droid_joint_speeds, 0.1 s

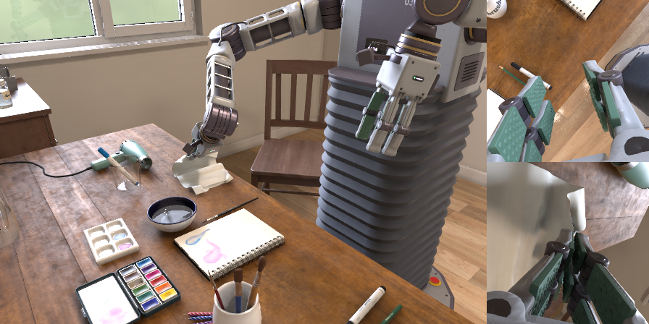R joints 69 42 -96 94 -130 113 -120, 529 -343 72, -7 -72 -69, -6 -68 73, 2. L joints 87 71 -79 130 -92 83 -156, 472 222 288, 21 -15 -97, -57 -82 0, 45. Torso joints 354. Camera 1019 552 535, -54 -72 -44, -80 61 -2

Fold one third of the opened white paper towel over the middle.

[0.12, -0.44, -0.45, -0.38, 0.11, 0.09, 0.22, 0.97, -0.01, 0.00, 0.00, 0.01, -0.01, -0.01, 0.00, 0.60, 0.005]
